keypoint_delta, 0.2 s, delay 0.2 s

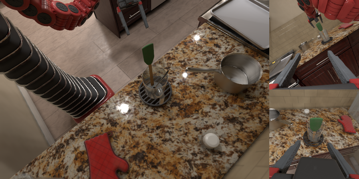R -42 496 537, 30 62 -73, -92 -3 -40, 80. L -173 555 957, 49 7 -87, -81 41 -42, 80. Camera 1680, -10 90 43, 99 11 0

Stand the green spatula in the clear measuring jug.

done
